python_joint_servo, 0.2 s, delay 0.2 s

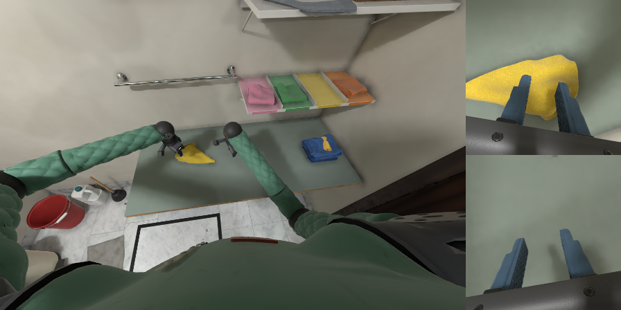R joints 14 11 -28 110 12 -108 104, 664 -85 876, 16 0 -99, 94 30 15, 40. L joints 56 49 -82 107 58 -76 17, 702 222 877, 11 -2 -99, 68 73 7, 30. Torso joints 855. Base. Head -9 54. Camera 135 -8 1604, 57 -9 -82, -15 -99 0
right.servo_j([0.243, 0.197, -0.482, 1.926, 0.216, -1.893, 1.815])
right.gripper.move(0.040)
left.servo_j([0.973, 0.853, -1.423, 1.872, 1.006, -1.320, 0.296])
left.gripper.move(0.030)
torso.move(0.855)
base.move(0.000, 0.000, 0.000)
head.move(-0.151, 0.949)

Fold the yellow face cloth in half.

right.servo_j([0.254, 0.171, -0.497, 1.903, 0.209, -1.903, 1.858])
left.servo_j([1.008, 0.865, -1.455, 1.838, 1.050, -1.302, 0.000])
torso.move(0.854)
head.move(-0.152, 0.947)
